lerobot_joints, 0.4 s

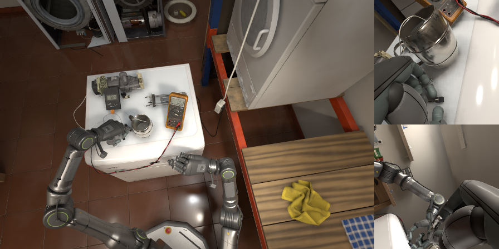R joints 100 -7 59 110 -68 -65, 490 314 62, -17 91 -39, -60 22 77, 0, tips 19 46 148, 19 66 148, 8 54 75, -12 51 67, -26 49 60. L joints 16 136 74 139 -80 -11, 442 598 2, 0 0 -100, -100 8 0, 8, tips 21 -37 128, 21 -75 130, 7 -52 88, -12 -48 78, -25 -46 71. Torso joints 81. Camera 372 153 965, 31 22 -93, 59 -81 1
{"right_j1.pos": 99.8, "right_j2.pos": -6.6, "right_j3.pos": 58.7, "right_j4.pos": 109.6, "right_j5.pos": -68.1, "right_j6.pos": -64.9, "right_grip.pos": 0, "right_thumb_x.pos": 18.6, "right_thumb_y.pos": 45.9, "right_thumb_z.pos": 147.6, "right_index_x.pos": 19.2, "right_index_y.pos": 66.3, "right_index_z.pos": 148.5, "right_middle_x.pos": 7.9, "right_middle_y.pos": 53.7, "right_middle_z.pos": 75.0, "right_ring_x.pos": -12.1, "right_ring_y.pos": 51.5, "right_ring_z.pos": 66.6, "right_little_x.pos": -26.1, "right_little_y.pos": 49.3, "right_little_z.pos": 60.4, "left_j1.pos": 16.1, "left_j2.pos": 136.0, "left_j3.pos": 74.4, "left_j4.pos": 139.3, "left_j5.pos": -80.0, "left_j6.pos": -10.8, "left_grip.pos": 7, "left_thumb_x.pos": 20.9, "left_thumb_y.pos": -37.1, "left_thumb_z.pos": 128.1, "left_index_x.pos": 20.8, "left_index_y.pos": -74.8, "left_index_z.pos": 130.0, "left_middle_x.pos": 7.3, "left_middle_y.pos": -51.9, "left_middle_z.pos": 88.3, "left_ring_x.pos": -12.1, "left_ring_y.pos": -48.3, "left_ring_z.pos": 78.1, "left_little_x.pos": -25.2, "left_little_y.pos": -46.1, "left_little_z.pos": 70.8, "t1.pos": 81.2}

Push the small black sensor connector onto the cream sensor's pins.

{"right_j1.pos": 99.8, "right_j2.pos": -6.6, "right_j3.pos": 58.7, "right_j4.pos": 109.6, "right_j5.pos": -68.1, "right_j6.pos": -65.0, "right_grip.pos": 0, "right_thumb_x.pos": 23.7, "right_thumb_y.pos": 82.3, "right_thumb_z.pos": 130.4, "right_index_x.pos": 27.1, "right_index_y.pos": 29.9, "right_index_z.pos": 127.7, "right_middle_x.pos": 7.8, "right_middle_y.pos": 53.4, "right_middle_z.pos": 75.1, "right_ring_x.pos": -12.2, "right_ring_y.pos": 51.7, "right_ring_z.pos": 66.2, "right_little_x.pos": -25.7, "right_little_y.pos": 49.3, "right_little_z.pos": 60.5, "left_j1.pos": 12.4, "left_j2.pos": 136.6, "left_j3.pos": 70.7, "left_j4.pos": 145.9, "left_j5.pos": -81.0, "left_j6.pos": -21.0, "left_grip.pos": 6, "left_thumb_x.pos": 20.9, "left_thumb_y.pos": -38.0, "left_thumb_z.pos": 127.1, "left_index_x.pos": 21.8, "left_index_y.pos": -72.8, "left_index_z.pos": 129.0, "left_middle_x.pos": 7.2, "left_middle_y.pos": -52.1, "left_middle_z.pos": 88.7, "left_ring_x.pos": -12.1, "left_ring_y.pos": -48.4, "left_ring_z.pos": 78.1, "left_little_x.pos": -24.8, "left_little_y.pos": -46.0, "left_little_z.pos": 70.9, "t1.pos": 81.2}
